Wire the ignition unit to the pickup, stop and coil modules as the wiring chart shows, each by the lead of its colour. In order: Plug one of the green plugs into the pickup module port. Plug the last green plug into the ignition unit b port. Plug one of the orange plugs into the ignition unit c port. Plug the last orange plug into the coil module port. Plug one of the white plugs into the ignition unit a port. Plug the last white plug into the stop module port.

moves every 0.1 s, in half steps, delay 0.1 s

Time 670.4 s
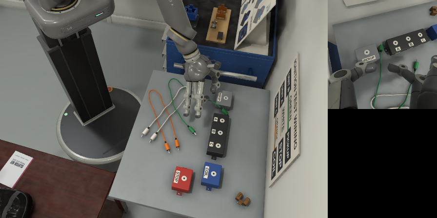C557 R544728412543583464440496420025t500474658i530625657m500523660r470623658e476580444

R500500500500500500500
hold
R499500498
hold
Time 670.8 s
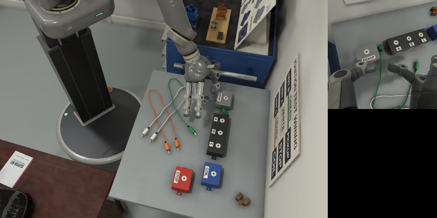C557 R544728412543583463440495420025t500474658i530625657m500523660r470623658e476580445

hold
R500508500
R500518503
R500528503
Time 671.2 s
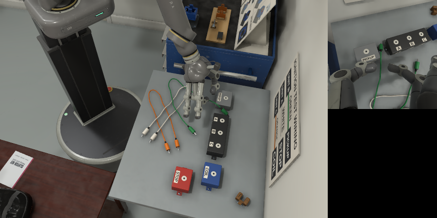C557 R544730412542583463440495420025t500474658i530625657m500523660r470623658e477581444

R498532501
R498528501
R498522501
R500516500
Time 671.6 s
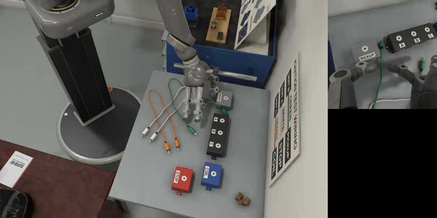C557 R544736412542583463440495420025t500474658i530625657m500523660r470623658e479586442

R500510500
hold
hold
hold
Rt500505500m500496500
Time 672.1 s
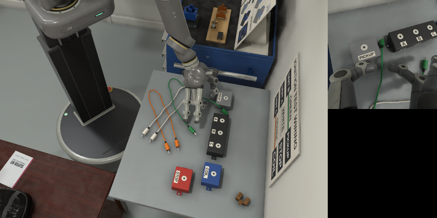C557 R544738412543583463440495420025t500474658i530625657m500523660r470623658e480588441

hold
Rm500496500
Rt500504500m500496500
Rm500496500
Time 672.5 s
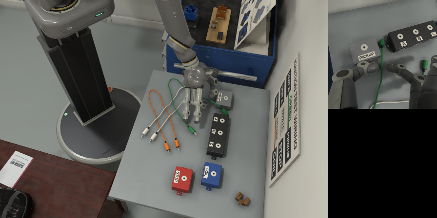C557 R544738412543583463440495420017t500479658i530625657m500519660r470623658e480588441

Rt500503500m500496501
Rt500504500m500496501
Rt500504500m500495500
Rt500504500m500495500
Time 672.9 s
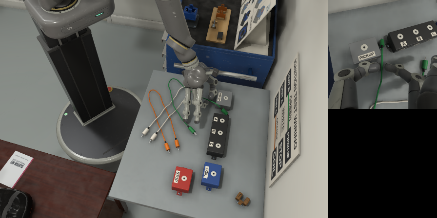C557 R544738412543583463440495420009t500482658i530625657m500515661r470623658e480588441

Rt500504500m500495500
Rt500504500m500495500
Rt500505499m500495499
R496494498t500505499m500494499
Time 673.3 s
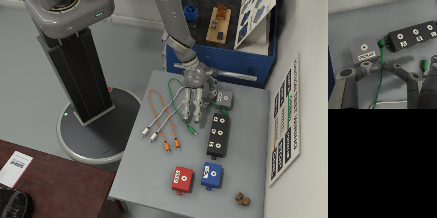C557 R544738412543583463440495420001t500486659i530625657m500510661r470623658e480588441

R492486499499502498500t500503499m500497499
R484480499499504498500t500507495i500497503m500489493r500499500
R473480500500506500500t500513491i500493506m500479486r500496503
R463486500500506500500t500518487i500493506m500472479r500493506
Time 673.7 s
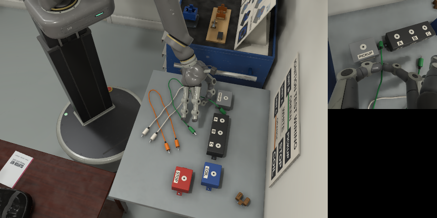C557 R540734412542582462438495422000t500488658i530622659m500507659r470619662e478584442

R451502501500506500500i500492506m500475482r500493505
R449514505500506500500t500516489i500492506r500495504
R454524509500508500500i500492506r500495503
R461528511500508500500i500492505r500494504
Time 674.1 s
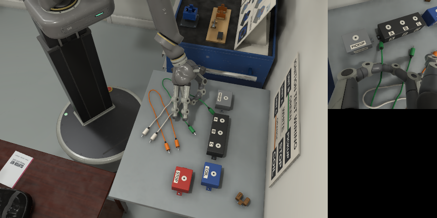C557 R531736413541582460435495424000t500489657i530614666m500506659r470612667e476583440

R466528515500506500500i500492505
R470524517501504502500i500492505r500494504
R476522518501504502500i500492505
R482520516i500493504r500495503
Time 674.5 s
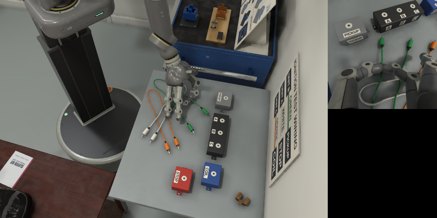C557 R525740415538582458433493426000t500489657i530604672m500506659r470610669e478586440

R489516508505506496500i500496502r500495503
Ri500498501
Ri500498501r500493504
Rr500492505
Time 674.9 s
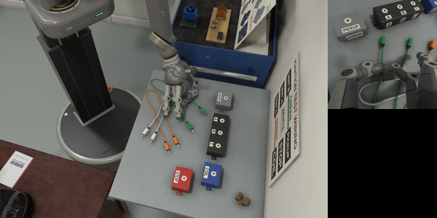C557 R524741416537582456433491427000t500489657i530599675m500506659r470611668e480587442

hold
Ri500499500
Rt500514491i500502499m500478485r500495503
R494508505t500503496i500513492m500493493r500502498
R494506505t500490501i500521487m500510499r500509493
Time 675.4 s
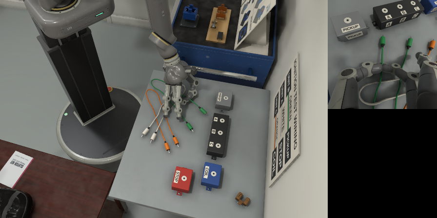C557 R524741416536582456433491426000t500489657i530598675m500506659r470611668e480587442

R496502501t500486501i500521485m500517501r500513490
R499490498502504493500t500485502i500515488m500518502r500512490
R502474496494504495500i500509493r500509492
R509462496479506498500t500496500m500504501r500502498e508488534
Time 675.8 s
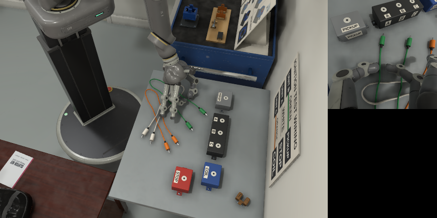C557 R523740417537582457431493428019t500478658i530620661m500520659r470624658e479587441

R517460493461508504500r500501499e531508562
R524462485458510504500t500501500m500499500r500499500e539516580
R533466478476514495500m500499500e521506552
R535478474498514487500r500502498
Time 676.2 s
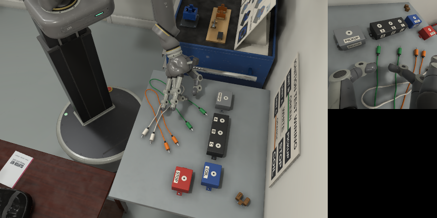C557 R526732414534570437428476435027t500474658i530625657m500524660r470624658e484586453

R525500477514510485500r500503497
R515514487516506488500r500503497
R506512495r500505496
R503506500
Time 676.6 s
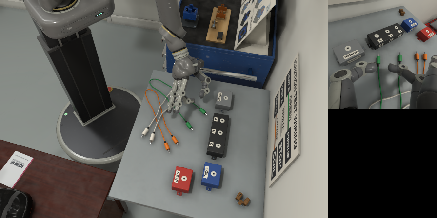C557 R532731410535570438421486440026t500474658i530625657m500524660r470621661e483587450

Rr500505496
hold
Rr500501499
hold
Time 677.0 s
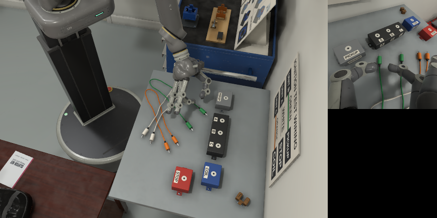C557 R532732410536570438421487440026t500474658i530625657m500524660r470624657e483587449

R502504496
R507514490500496503500
R512522486498494504500
R514526482497494502500
